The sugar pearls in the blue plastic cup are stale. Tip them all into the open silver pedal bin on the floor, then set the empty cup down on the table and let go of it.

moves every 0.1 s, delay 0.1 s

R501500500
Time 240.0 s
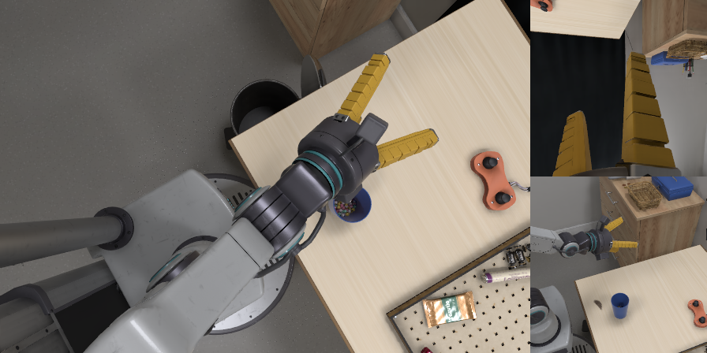C586 R543624285568535565427523564101e460569206

R501500498497499498500
R501499496491497494500
R501499493483493488500
R501499490475490483500
R501498488469487479500
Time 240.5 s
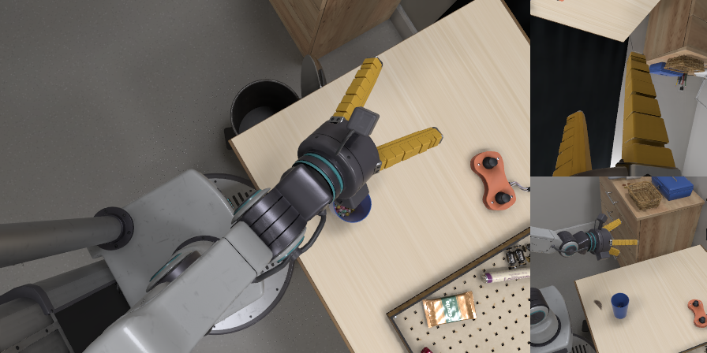C586 R543623282568539562428550548100e458569204

R501497487466484477500
R501497486464483477500
R501497485464482478500
R500497486464481478500
R500497486464479479500
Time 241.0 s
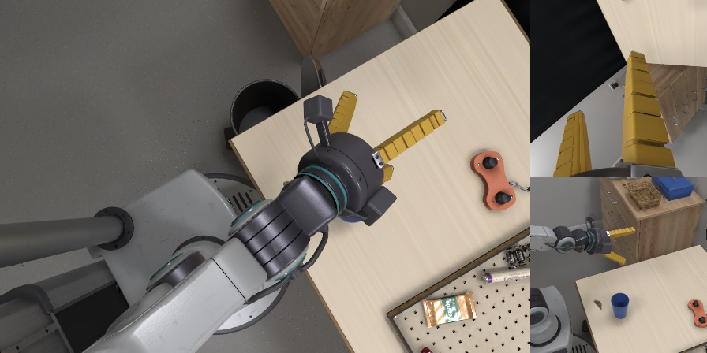C586 R542622275568548556450586487100e454570202

R500497486464479480500
R500497485464478480500
R499497485464477481500
R499497486465476482500
R499497486465475483500
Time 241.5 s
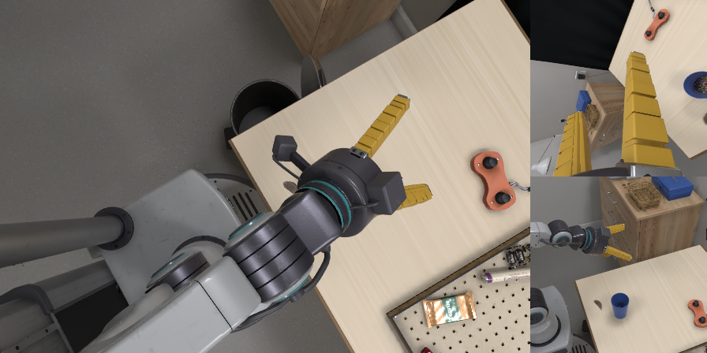C586 R541620268566558548502563422100e449572200

R499497486466474484500
R499497486466473484500
R499498486466473485500
R498497486467472486500
R498497486467471487500
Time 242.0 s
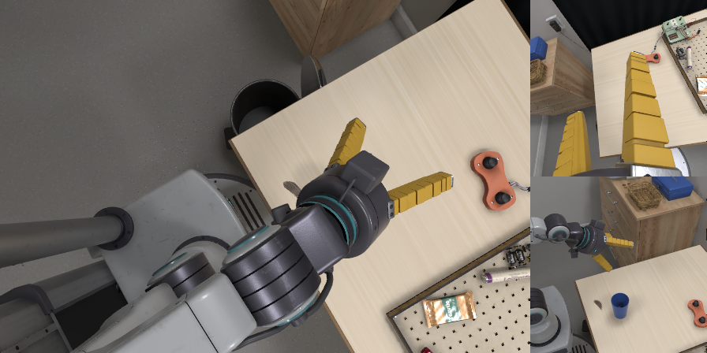C586 R539618260562568540560492421100e446573200

R498497486468470487500
R498497486469469488500
R497497486469469489500
R497497486469468490500
R497497487471469491500
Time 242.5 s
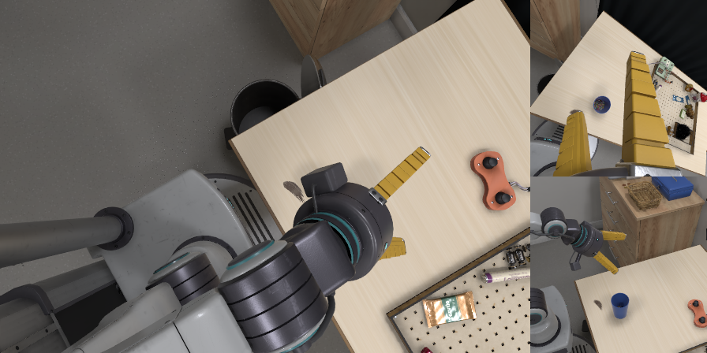C586 R537616253557575533582447477100e445573200

R498498488474471493500
R498498490480477495500
R499499493486483496500
R501499496492490498500
R502500498
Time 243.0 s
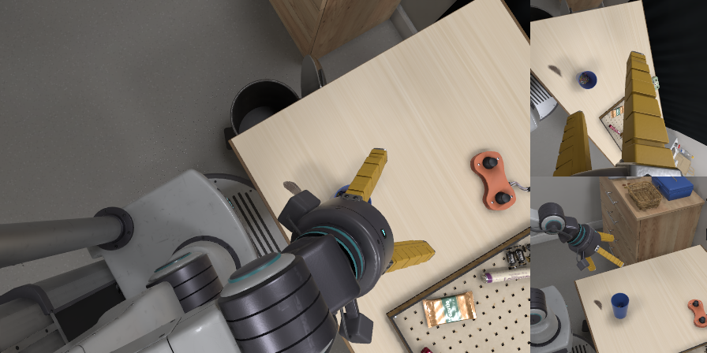C586 R535615248553580527572440535100e444573202

hold
R501501499500500500500
hold
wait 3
R503500500
hold
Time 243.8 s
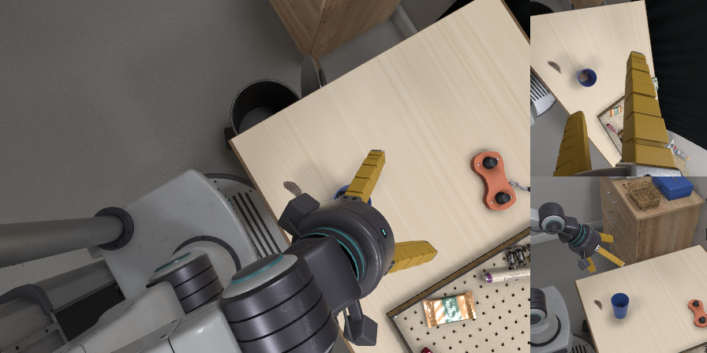C586 R535615248553580527572441536100e444573202

hold
hold
R501501500
R501504500e500503500
R501509500e500508500
R501514500e500514500
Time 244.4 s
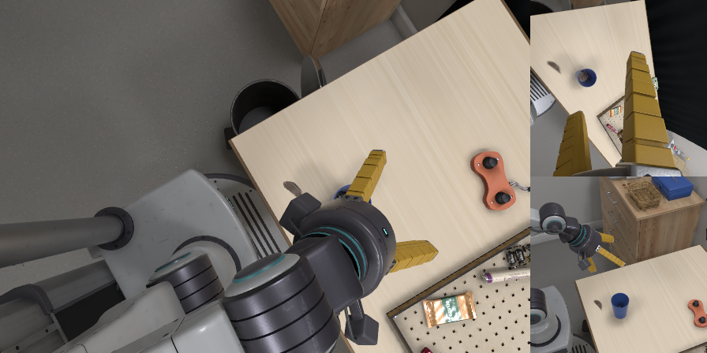C586 R535616248553580527572441536100e444573202

R501518500e500518500
R502522500e500520500
R502525500e500521500
R501524500e500521500
R501522500e500521500
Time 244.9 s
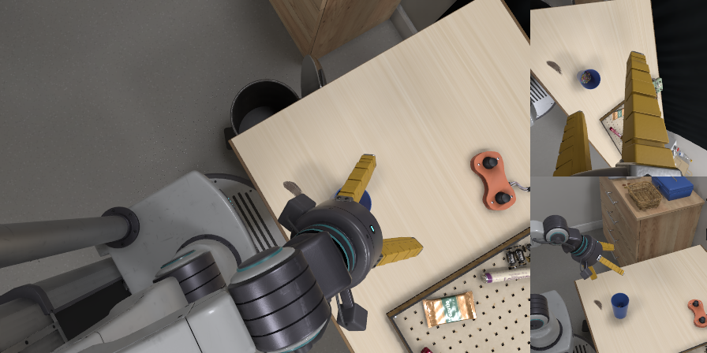C586 R535627248553580527572441536100e444583202

R501521500e500521500
R501521499e500521500
R501521499e500520500
R501520500e500520500
R502520500e501520500
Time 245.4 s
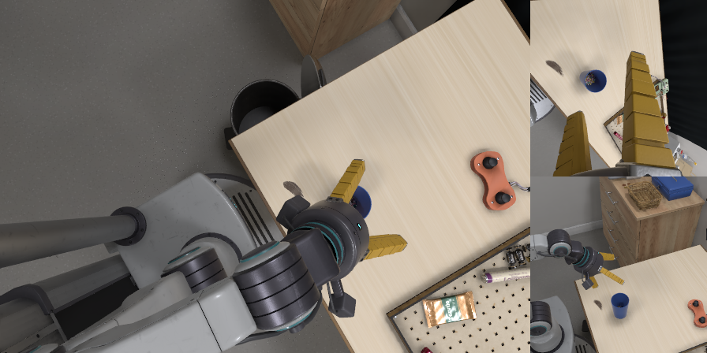C586 R535639248553580527572441536100e444596202

R502520500e501520500
R501520500e500520500
R501520500e500520500
R501521500e500520500
R501520500e500520500
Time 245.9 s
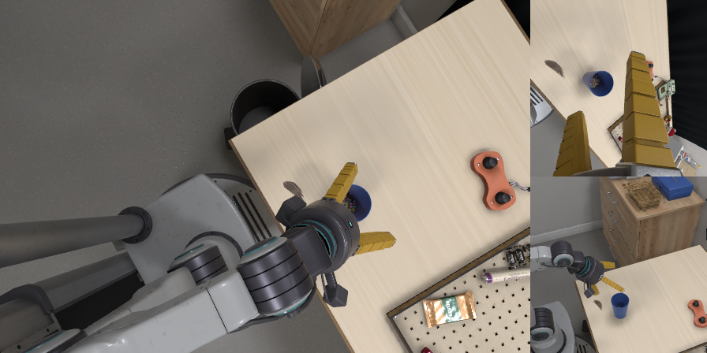C586 R535650248553580527572440536100e444607202

R501519500e500520500
R501520500e500520500
R501520500e500520500
R501520499e500520500
R501518499e500520500
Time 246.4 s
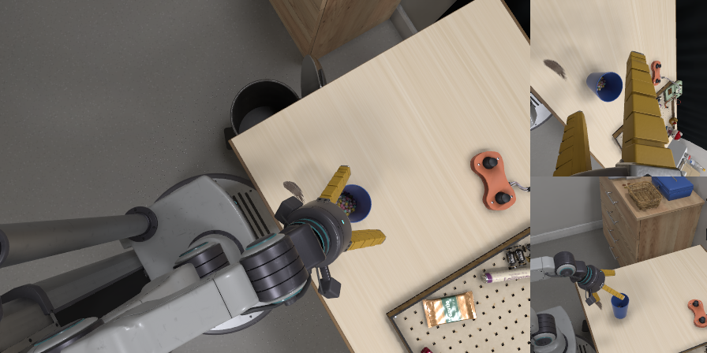C586 R535661248553580527572441536100e444618202

R501515500e501520500
R502509500e501515500
R502504500
hold
hold
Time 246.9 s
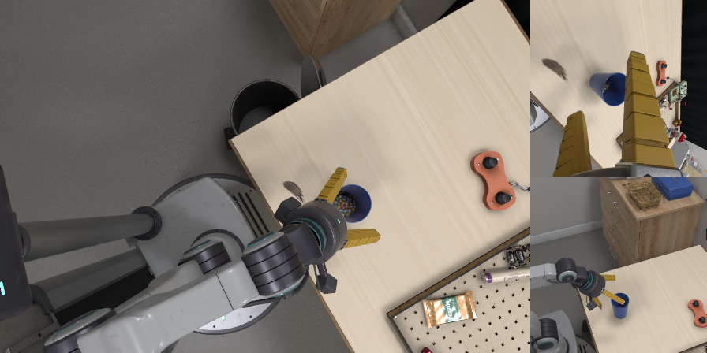C586 R536667248553580527572440536100e444625202

hold
hold
R501505500
R502510500
R504516500501500499500
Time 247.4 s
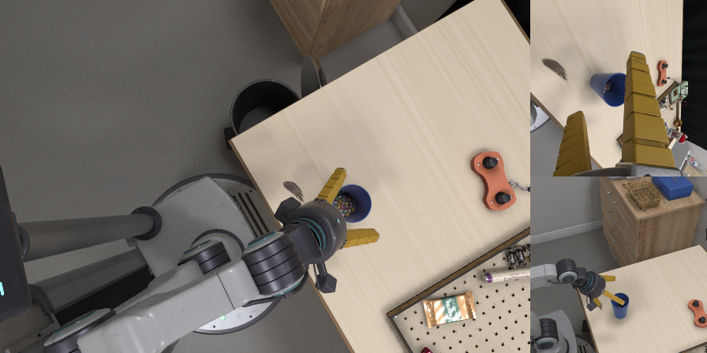C586 R536669248553580527572441536100e444624202

R505522500501501498500
R506527501502501496500
R508529502503500494500
R509525502503500493500
R509519502504500492500
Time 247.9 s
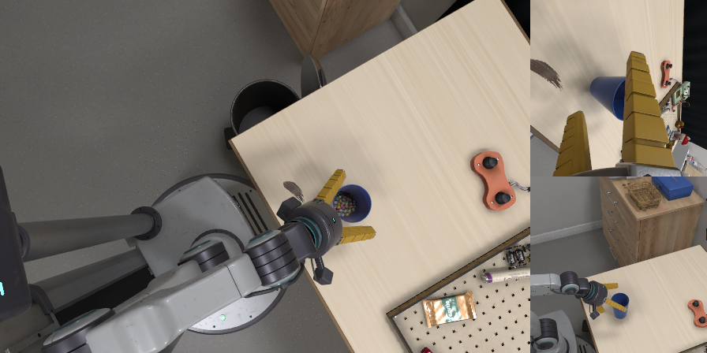C586 R539682249560574529567433533100e444624202

R507513502504500492500
R505509502504500493500
R504506501503500494500
R503505501502500496500
R502503500501500498500
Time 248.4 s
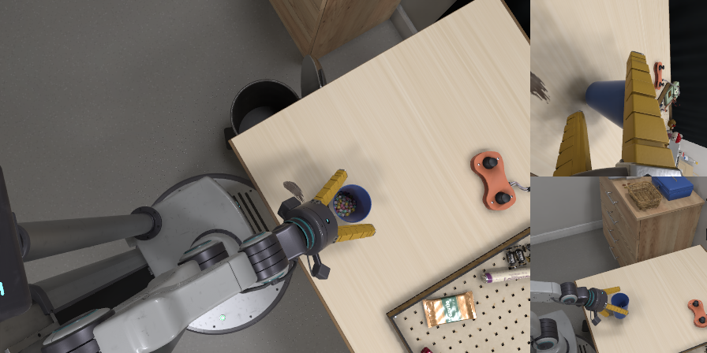C586 R541687250568565533558424529100e444625202

R502501500501500499500
hold
hold
R501501500500500501470
hold
R501500500500500500500
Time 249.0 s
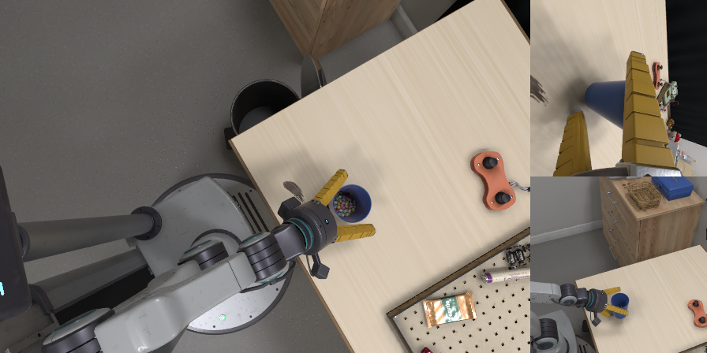C586 R542687250569564534557423528100e444625202

hold
hold
hold
hold
hold
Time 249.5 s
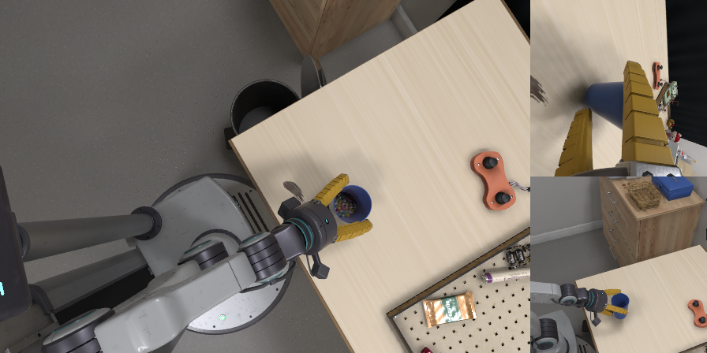C586 R542687250569564534557423528083e444625202

hold
hold
R501500500
R503494501
R506486504
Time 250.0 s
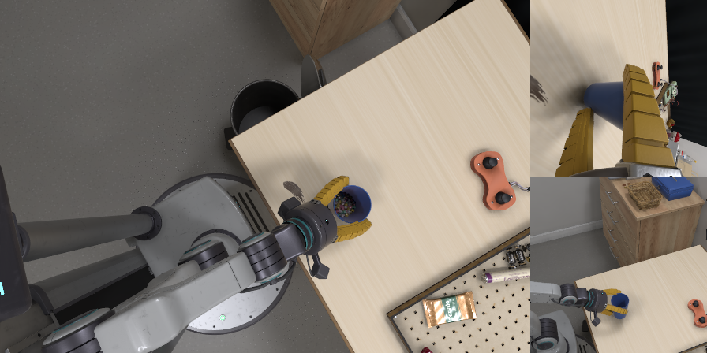C586 R542687250569564534557423528081e444625202

R509477509500498500500
R509472517500496500500
R503473530501491499500
R496478543501487499500
R489485549501485499500
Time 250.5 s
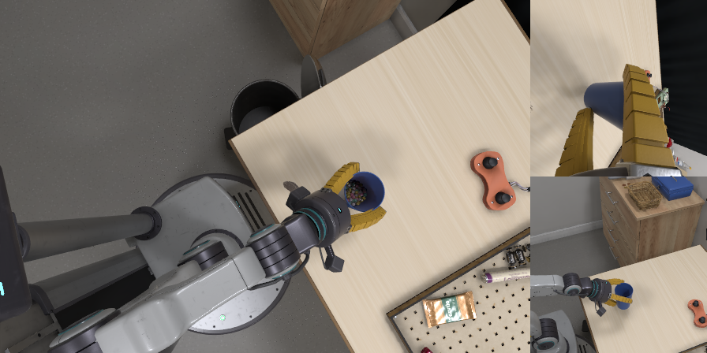C586 R544675258567564538555423532081e447624202

R482492552501484499500
R476496552502483499500
R472498550502483499500
R469501549502484499500
R468504548502484499500
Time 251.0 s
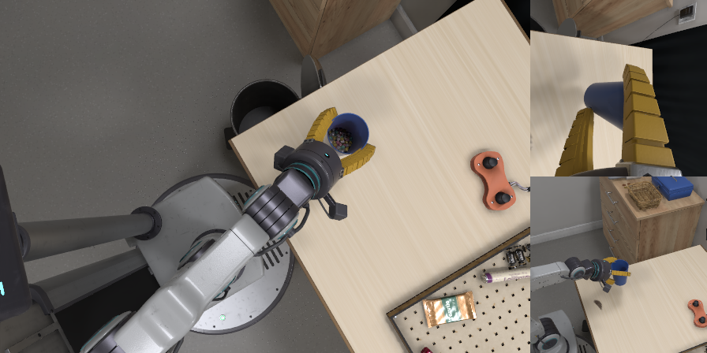C586 R535670284554562557542421545081e457622202

R468507547502485499500
R468509547502485500500
R469513546502486500500
R470516545502487500500
R470518544502488500500
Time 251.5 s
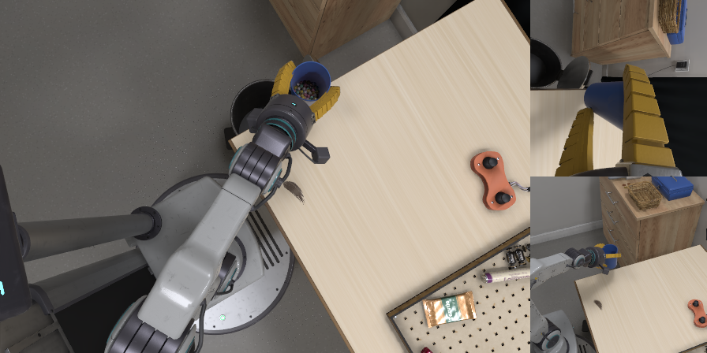C586 R519675308538560571527420553081e467620209

R472520543502489500500
R474523543502490500500
R475525542502491500500
R477527541502492500500
R480528540502493500500
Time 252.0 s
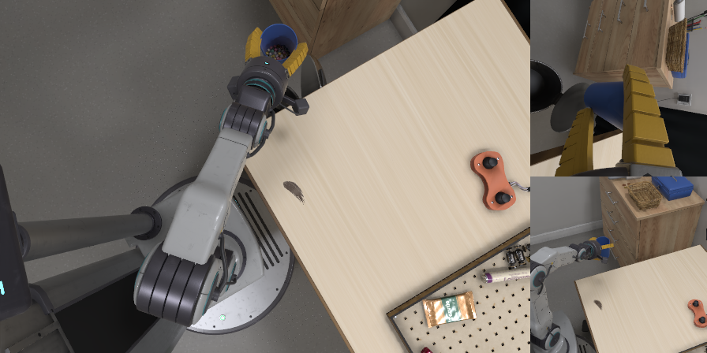C586 R504688334523558578516418555081e475622232

R483527536502495500500
R486523530501496500500
R490517522501497500500
R493512514501498500500
R496505507
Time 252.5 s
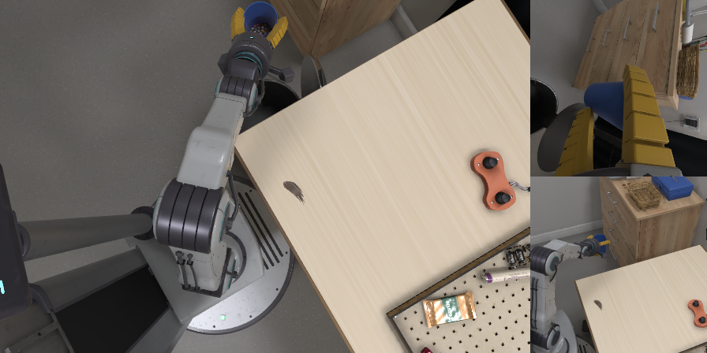C586 R497700351516556581511417555081e476627249

hold
hold
R501500499
hold
hold
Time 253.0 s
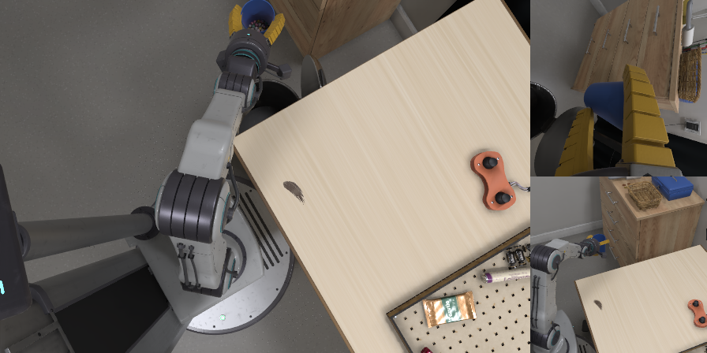C586 R496701352516556581511417555081e476627249

hold
R501499498
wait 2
R501500500
hold
R501501500500501502500
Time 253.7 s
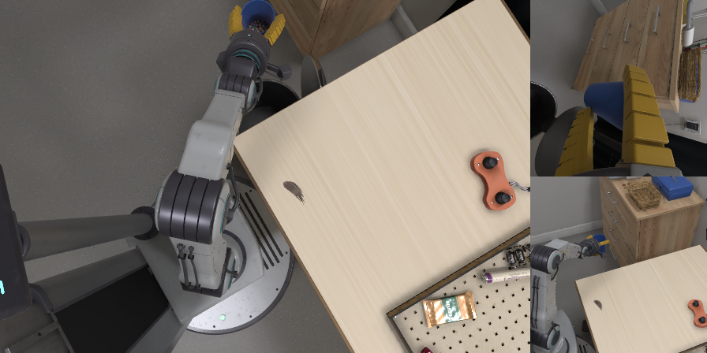C586 R496701351516556581511417555081e476627249

R501504499501503505500
R501508499502507510500
R501512499503510515500
R501514499504513519500
R502514498504515521500
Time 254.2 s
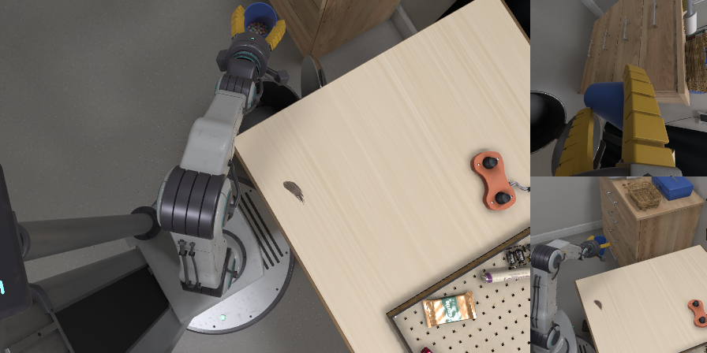C586 R496705351516556581532419549081e477629252

R502513498504515522500
R502511498505515522500
R503510497505516522500
R503509497504516522500
R502508498504516522500
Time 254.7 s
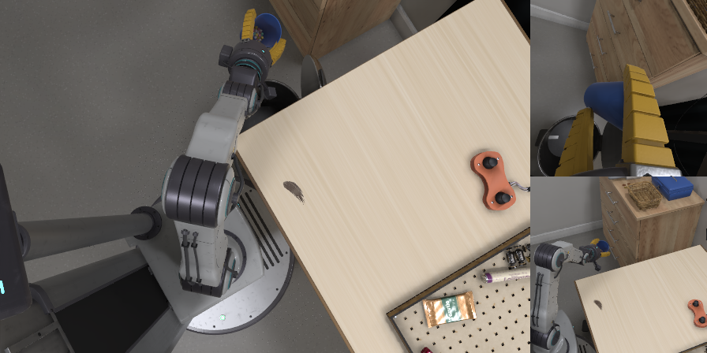C586 R497712350517556581574439527081e478630255

R502506498505516522500
R503505497505516522500
R503504497505516522500
R502503498505515522500
R501502499505515521500
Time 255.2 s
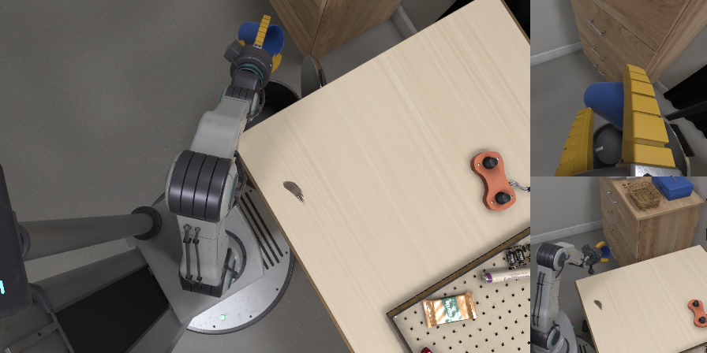C586 R498715349517556581596471500081e479631257

R501501499505514520500
R501500499505513518500
R501499500505511516500
R500499500504510515500
R500500499504509514500
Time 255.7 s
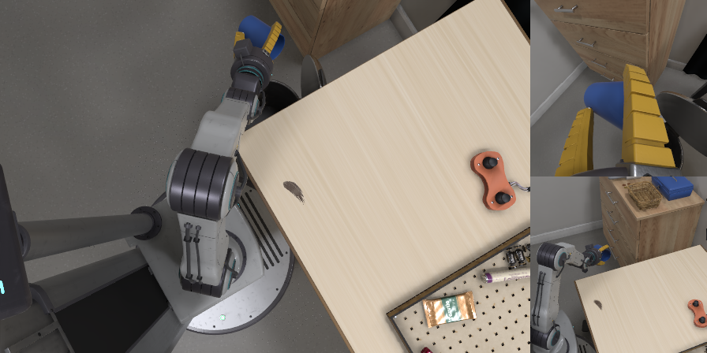C586 R498716349518555582596508474081e479631257

R501499499504509513500
R501499499504509514500
R500499500504509514500
R500500500504509514500
R501500500504509514500
